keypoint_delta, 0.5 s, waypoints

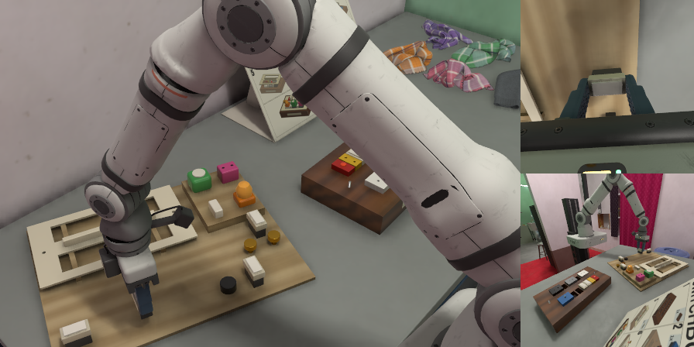R -202 719 589, 0 100 0, 44 0 -90, 44. Base. Camera 788, -1 62 78, 100 1 0

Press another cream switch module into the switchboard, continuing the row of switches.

R579454576503500486499499512 B500500500
